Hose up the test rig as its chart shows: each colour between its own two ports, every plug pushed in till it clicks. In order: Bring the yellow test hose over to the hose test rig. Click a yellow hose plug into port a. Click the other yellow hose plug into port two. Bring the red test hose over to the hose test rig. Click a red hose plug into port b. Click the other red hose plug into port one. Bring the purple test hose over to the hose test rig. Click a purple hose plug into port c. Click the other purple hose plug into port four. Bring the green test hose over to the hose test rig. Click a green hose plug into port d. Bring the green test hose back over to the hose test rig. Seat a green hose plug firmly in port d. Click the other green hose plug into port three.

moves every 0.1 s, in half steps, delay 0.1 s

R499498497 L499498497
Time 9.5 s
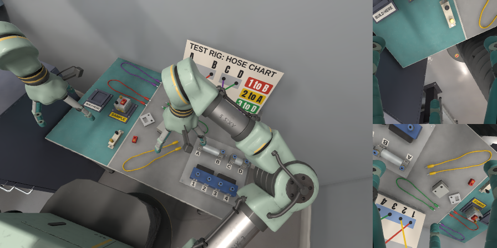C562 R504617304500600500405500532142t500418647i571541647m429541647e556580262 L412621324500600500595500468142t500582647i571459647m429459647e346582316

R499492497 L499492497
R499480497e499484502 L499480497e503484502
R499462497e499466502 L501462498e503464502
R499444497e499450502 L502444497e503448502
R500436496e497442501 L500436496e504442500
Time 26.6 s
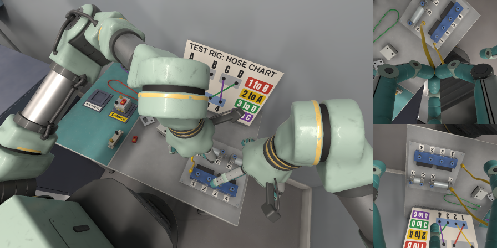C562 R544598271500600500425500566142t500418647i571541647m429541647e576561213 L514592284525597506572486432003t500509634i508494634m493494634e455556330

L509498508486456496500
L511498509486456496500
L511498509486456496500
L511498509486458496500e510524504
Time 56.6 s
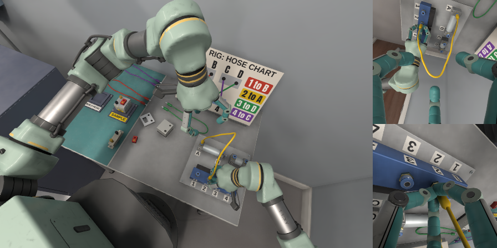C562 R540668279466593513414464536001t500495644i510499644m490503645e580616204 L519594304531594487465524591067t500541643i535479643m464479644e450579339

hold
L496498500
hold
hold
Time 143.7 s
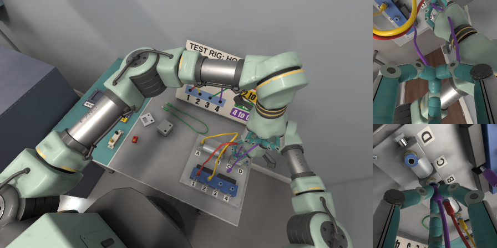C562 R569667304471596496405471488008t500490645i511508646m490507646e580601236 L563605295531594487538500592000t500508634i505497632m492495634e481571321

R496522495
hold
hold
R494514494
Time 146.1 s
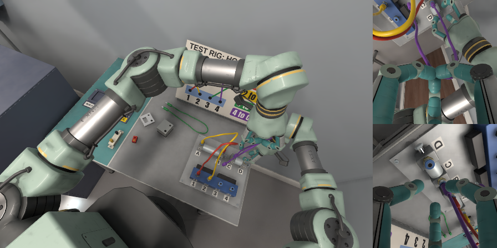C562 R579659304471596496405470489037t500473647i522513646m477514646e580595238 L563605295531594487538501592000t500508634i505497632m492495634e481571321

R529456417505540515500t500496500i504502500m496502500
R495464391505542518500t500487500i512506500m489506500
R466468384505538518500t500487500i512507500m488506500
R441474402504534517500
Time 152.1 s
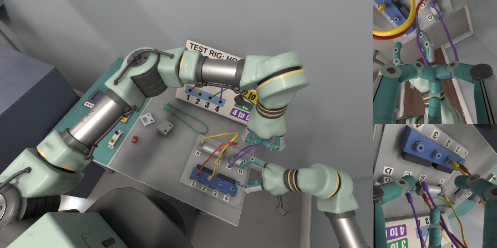C562 R565645277452586520421448533065t500460647i535520646m465520646e598603195 L564605295531594487538500592000t500508634i505497632m492495634e481571321

hold
hold
hold
hold
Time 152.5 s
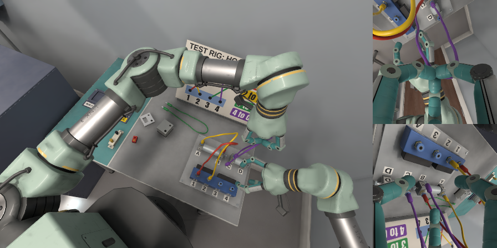C562 R565645277452586520421448533065t500460647i535520646m465520646e598603195 L564605295531594487538500592000t500508634i505497632m492495634e481571321

hold
hold
hold
hold
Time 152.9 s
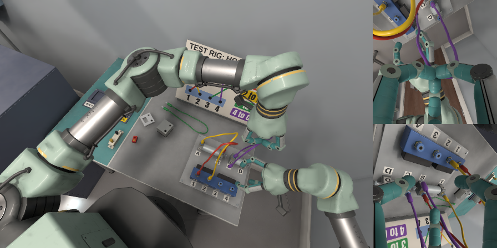C562 R565645277452586520421448533065t500460647i535520646m465520646e598603195 L564605295531594487538500592000t500508634i505497632m492495634e481571321

hold
hold
R495504508t500504500i498498500m503499500
R493512522t500503500i497498500 Lt500491493i491505492m513508489
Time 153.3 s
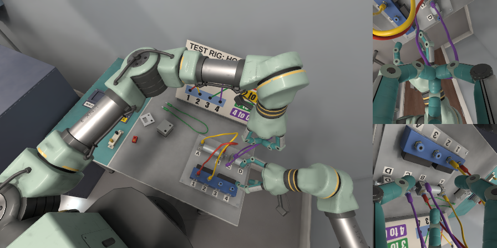C562 R565645277452586520421448533065t500460647i535520646m465520646e598603195 L564605295531594487538500592000t500508634i505497632m492495634e481571321

R491526541t500507498i491495498m509495498 Lt500490493i490505492m514508489
R487536558t500502500i498499500m502499500
R484546563t500507499i493496499m507496499
R483550558t500498501i502501501m498501501 Lm514509489
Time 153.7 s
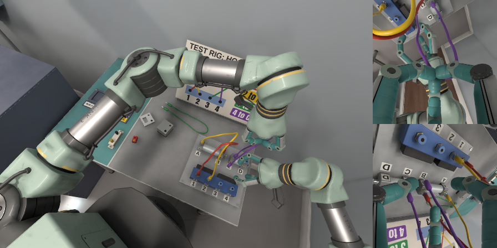C562 R564649283452586520421448532052t500465646i529517645m471517645e597605202 L564605295531594487538500592000t500508634i505497632m492495634e481571321

R480550539
R476546523
R479536511
R483524504
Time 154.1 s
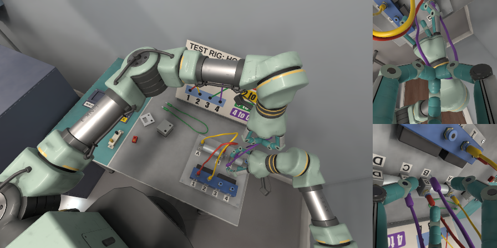C562 R561659292452586520421448533055t500464647i530518646m470518646e593610209 L564605295531594487538501592000t500508634i505497632m492495634e481571321

R490510501
Li490506491
hold
Rt500504500i497498500m503498500
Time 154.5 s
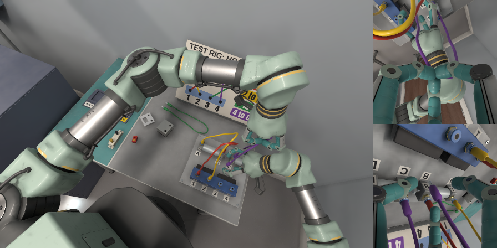C562 R559662292452586520421448532056t500464647i531518646m469518646e593612210 L564605295531594487538500592000t500508634i505497632m492495634e481571321

Rt500503499m503498499
Rt500507498i491495498m509495498
Rt500501500i499499500m501499500
Rt500506499i494496498m506496499
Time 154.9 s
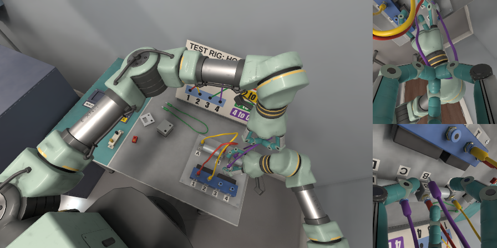C562 R559662292452586520421448532048t500468646i527516646m473516646e593612210 L564605295531594487538500592000t500508634i505497632m492495634e481571321

Rt500499501i502501501m498501501
Rt500502501i499500501m501499501
Rt500500501i499500500m501500500
Rt500506499i493496498m507496498
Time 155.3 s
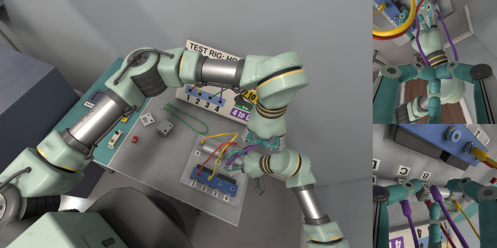C562 R559662292452586520421448533043t500470646i525514646m475514646e593612210 L564605295531594487538501592000t500508634i505497632m492495634e481571321

Rt500502500i498499500m502499500
Rt500505498i494497498m506497498
Rt500499500i502501501m498501501
Rt500504499i496498499m504498499
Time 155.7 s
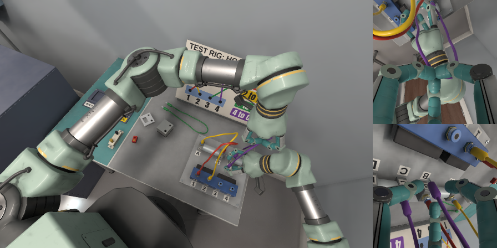C562 R559662292452586520421448533035t500474646i521512645m479512645e593612210 L564605295531594487538501592000t500508634i505497632m492495634e481571321

Rt500500501i501500502m499500502
Rt500501500i498499500m502499500
Rt500506498i492495497m508495497
Rt500500501i499500500m501499500
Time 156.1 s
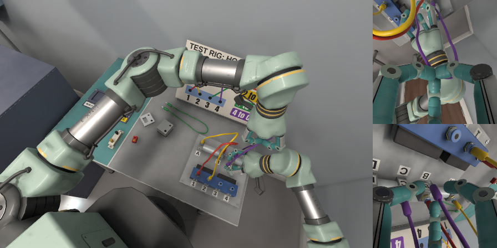C562 R559662292452586520421448533032t500475646i520512646m480512646e593612210 L564605295531594487538501592000t500508634i505497632m492495634e481571321

Rt500503499i496497498m504497498
Rt500497502i503502502m497502502
Rt500504499i496497499m504498499
Rt500500501i503502502m497502502
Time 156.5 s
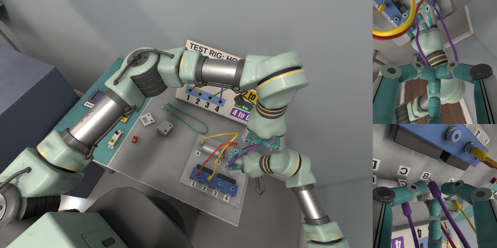C562 R559662292452586520421448533024t500478645i516509644m484509644e593612210 L564605295531594487538501592000t500508634i505497632m492495634e481571321

Rt500503499i498499499m503499499
Rt500500501i502501502m498501502
Rt500501500i499499500m501499500
Rt500505498i493496497m506496497
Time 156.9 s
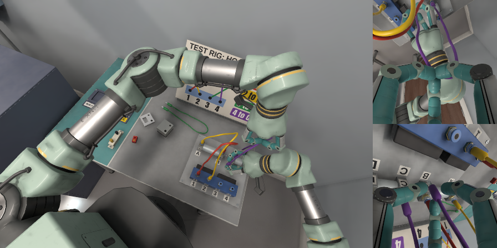C562 R559662292452586520421448533022t500480645i516509645m484509645e593612210 L564605295531594487538500592000t500508634i505497632m492495634e481571321

Rt500501500i499500500m501499500
Rt500504499i495497498m505497498
Rt500498501i502501501m498501501
Rt500498501i504502502m496502502
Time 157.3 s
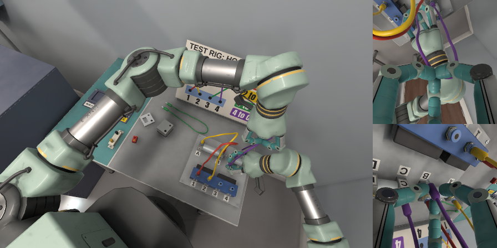C562 R559662292452586520421448533017t500482645i513508645m487507645e593612210 L564605295531594487538501592000t500508634i505497632m492495634e481571321

hold
Rt500502501i499500502m501500502
hold
Rt500504500i496498500m504498500
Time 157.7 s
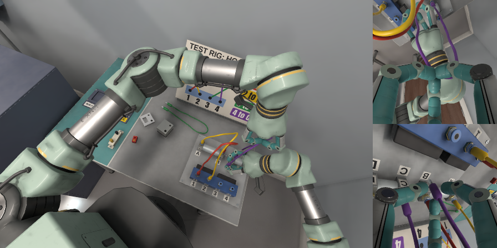C562 R559662292452586520421448533022t500481646i516509646m484509647e593612210 L564605295531594487538501592000t500508634i505497632m492495634e481571321

Rt500505500i495497500m505497500
Ri495497500m505497500
Rt500504500i499500499m501500499
Rt500504500i500501499m500501499
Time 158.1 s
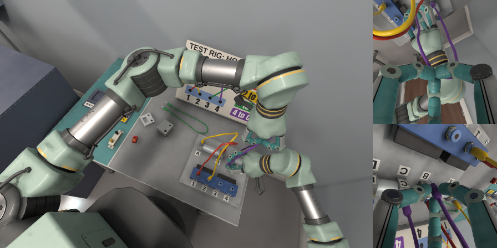C562 R559662292452586520421448533013t500486646i513507648m487507648e593612210 L564605295531594487538501592000t500508634i505497632m492495634e481571321

Rt500505500
Rt500501499i494497498m506497498
Rt500505497i487492494m513492494
Rt500509494i482489490m518489490
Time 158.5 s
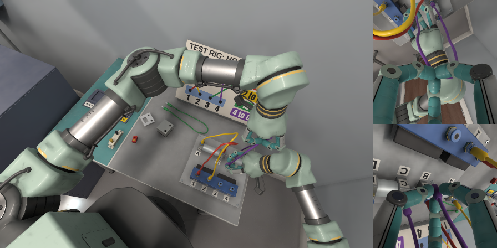C562 R559662292452586520421448533011t500490647i513508647m487508647e593612210 L564605295531594487538501592000t500508634i505497632m492495634e481571321

Rt500511493i482491489m518491489
R497498498498500499500
R498494492 L490500494
R499490483498500496500i483493490 L481506488
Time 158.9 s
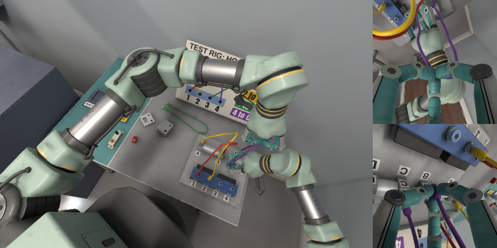C562 R559662292453586520421449533008t500490645i512505646m488505646e593612210 L564605295531594487538501592000t500508634i505497632m492495634e481571321

R500486462496500488500 L467518477
R501484442495500482500 L455528467
R503484424492500476500 L446536461
R507484417492500476500 L446538461
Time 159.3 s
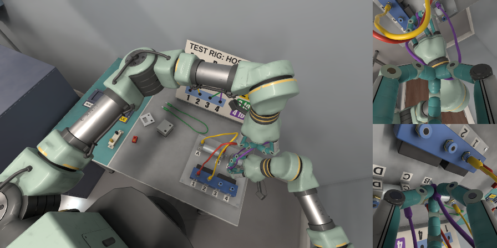C562 R559661287458589518418454534008t500490645i512505646m488505646e595609206 L559608291531594487538500592000t500508634i505497632m492495634e478574324

R507490422491500478500 L458530469
R504496437492500483500 L471520479
R502502459495500490500 L483508489
R501504479
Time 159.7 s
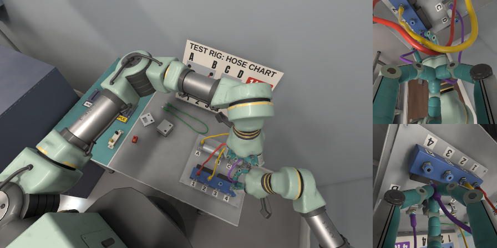C562 R561659273470595513412468536008t500490645i512505646m488505646e598605197 L552614286531594487538500593000t500508634i505497632m492495634e475578327

R499502494
hold
R496498500
Rt500510495i482494490m518493490
